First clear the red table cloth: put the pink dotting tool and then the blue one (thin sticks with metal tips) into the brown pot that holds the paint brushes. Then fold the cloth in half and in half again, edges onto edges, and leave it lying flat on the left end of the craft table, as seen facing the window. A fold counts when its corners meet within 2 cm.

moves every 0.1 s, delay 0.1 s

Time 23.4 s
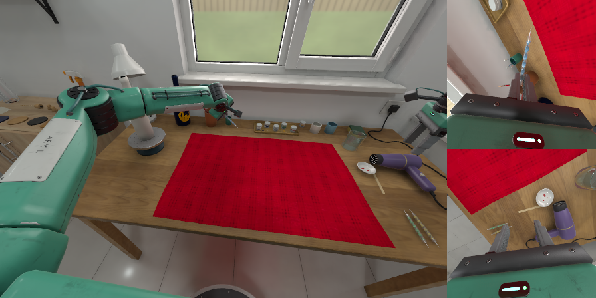C542 R653587346500600500540500592051e656547254 L500600429515572568428555457007e417548337

L483489513508511513500e498490498
L482489513508511513500e497495499
L482490513508510513500
L482489514508511513500
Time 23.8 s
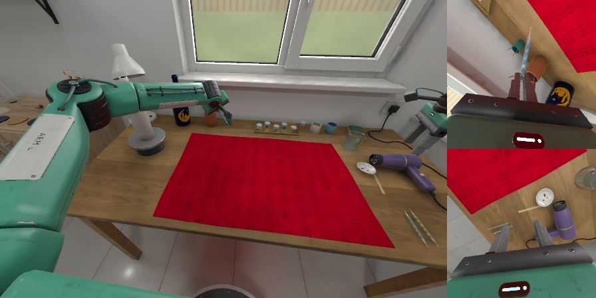C542 R653587346500600500540500592051e656547254 L493597435512567573414544475007e415545336

L484489513507511513500
L483488513508511513500
L483489513508510512500
L483490513507510512500
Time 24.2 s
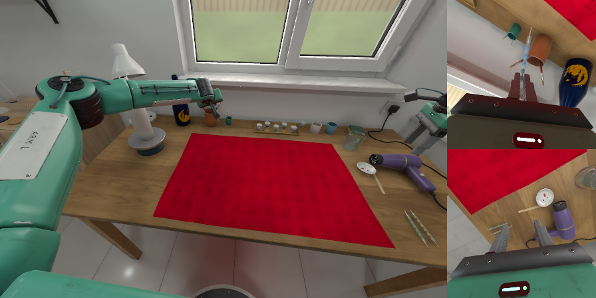C542 R653587346500600500540500592051e656547254 L486592441512560579404527494007e413543335

L483489513508511513500
L484489513508511513500
L486490511507510511500
L488491509505508509500
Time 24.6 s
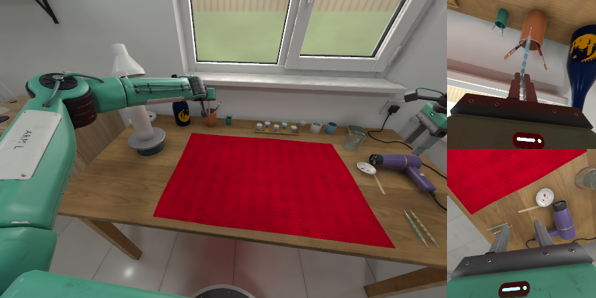C542 R653587346500600500540500592051e656547254 L479588447514554583401507512007e410541333

L492495504503504505500
hold
L499500499500500500500
hold
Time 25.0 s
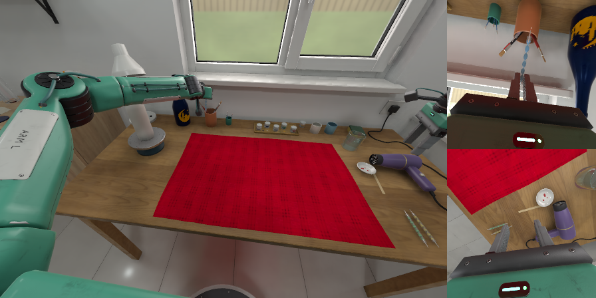C542 R653587346500600500540500592051e656547254 L477586449515551584402500518007e409540333

hold
L500499509505500499500
L501499519511500498500
L501500525515500497500
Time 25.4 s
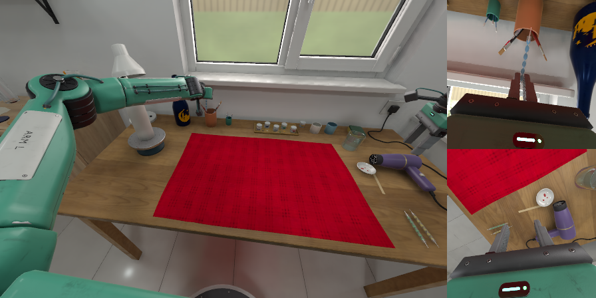C542 R653587346500600500540500592051e656547254 L477586454516545588402500518007e411544334

L501501527516500497500
L501509521513500498500
L500520513509500498500
L499529506
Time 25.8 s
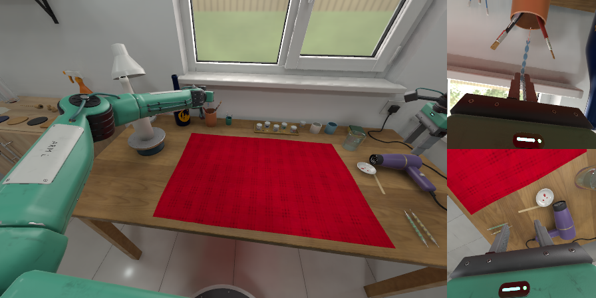C542 R653587346500600500540500592051e656547254 L478590463517529594402500518007e414553336

L499535500
L499537498501500500500
L499536499
L499529499
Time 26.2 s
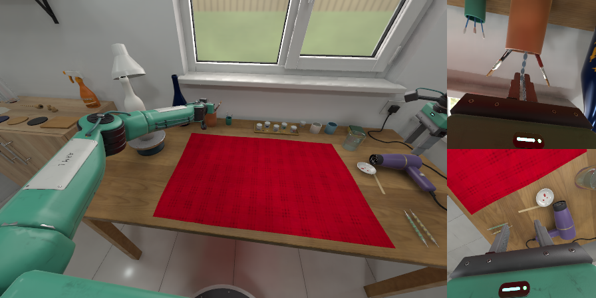C542 R653587346500600500540500592051e656547254 L478606464517526595402500518007e416567337

L499519498500500500514
L499509498
hold
hold
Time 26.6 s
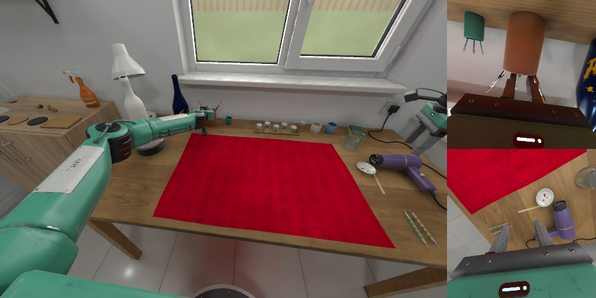C542 R653587346500600500540500592051e656547254 L478613464517526595402500518021e418574337

hold
hold
R492510501500497500500 L497495487497500500500
R484522504500494500500 L494491473494500500505
R478531506500492500500 L489489463492499500500e469472494
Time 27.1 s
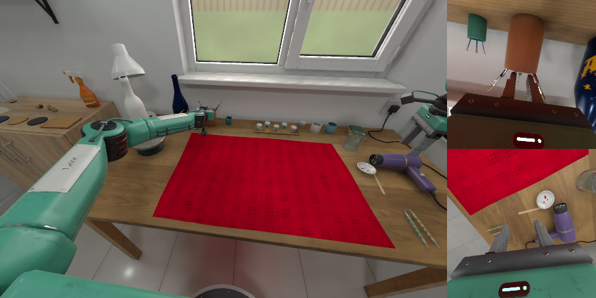C542 R650592347500600500536500593051e656548255 L477611458517530594402500518026e412569336

R475537507500490500500e497508511 L487493460490497500500e472470493
R473541508500489500500 L488496466489493497500
R473539508501490500500 L490498475489489494504
R477535507501492500500 L490502478489487493500
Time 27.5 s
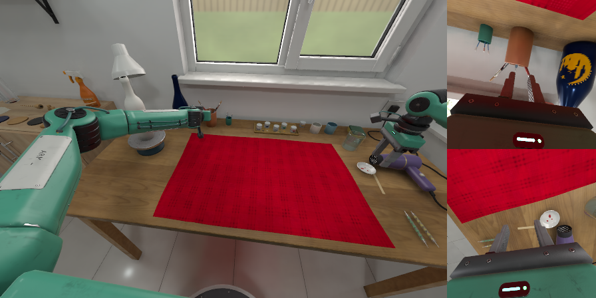C542 R641607351500600500522500597051e655551258 L473609445511542590401506510030e403561334

R483525505500494500500 L490501478489487493500
R490512502500496500500 L489501477490487493500
L489502477490487493503
L489503477489486493500
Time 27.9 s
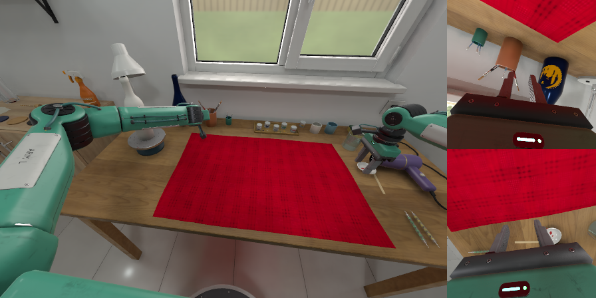C542 R635617353500600500514500599051e654554262 L468611434498556583403517486033e399557332

L489502477490486493500
L489502477490487493500
L489503477490487493503
L490502477490486493500
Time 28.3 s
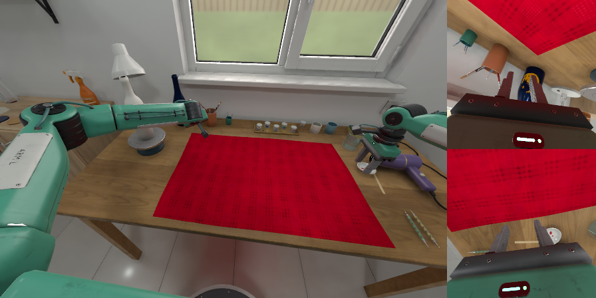C542 R635617353500600500514500599051e654554262 L464612424489569571410524463036e396556330

L490502477490487493500e498496499
L490502477490487493500
R499499499 L490502477490487493504
L490503477489487493500
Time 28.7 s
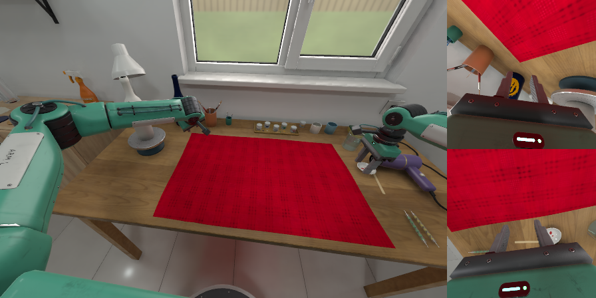C542 R635617353500600500514500599051e654554262 L460613416485579559421526445040e394555329

L490503477489487493500
L491502477490487493500
L491502476490487493503
L491501476490487493500
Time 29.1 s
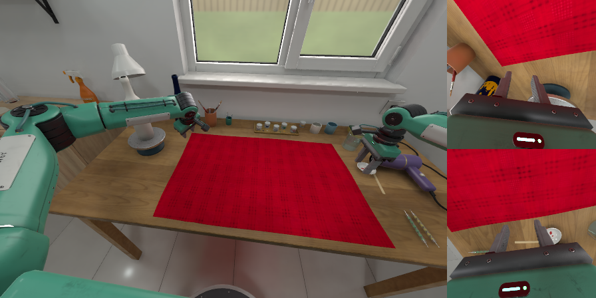C542 R635617353500600500514500599051e654555262 L456615405484589543436524427043e391556328

L491502476490486493500
L492502476490486493500
L492502476490487493503e493501496
L492501476490487493500
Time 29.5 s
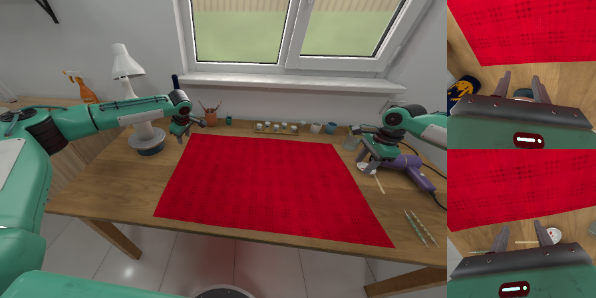C542 R635617353500600500514500599051e654555262 L452616394488597523458516411046e385557325

L492501477490487493500
L492502477490487493500
L493501477490488493503
L494500480491490494500
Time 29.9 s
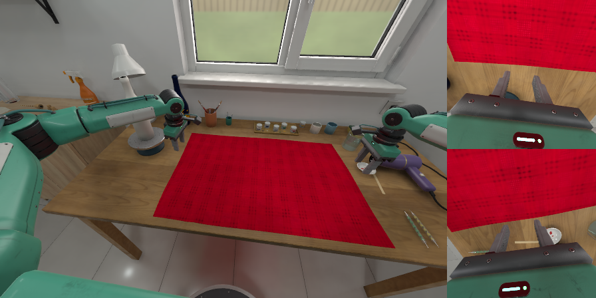C542 R635617353500600500514500599051e654555262 L450617385494599509476507403049e381558322

L495500485493492495500
L497500492497495497500
hold
L500499499
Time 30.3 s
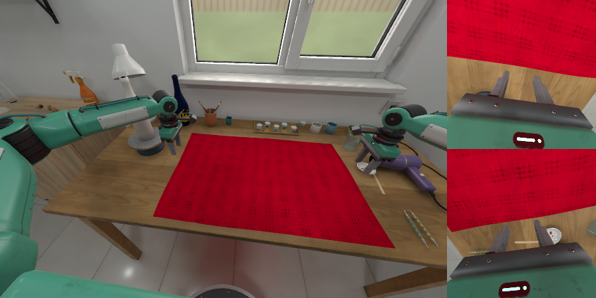C542 R635617353500600500514500599051e654555262 L448617380500600500486500401049e377560319

hold
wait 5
R502514499 L500514500
R504530498 L500530500e504510503
R505539498 L499539499
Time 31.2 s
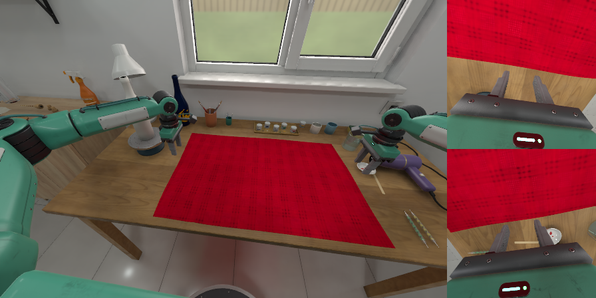C542 R635620353500600500514500599051e654556262 L448620380500600501486501401049e378561320

R505539499e498510505 L499539499500500500500
R503532499 L499532499
R501522498 L499523499
R500514498 L499514499
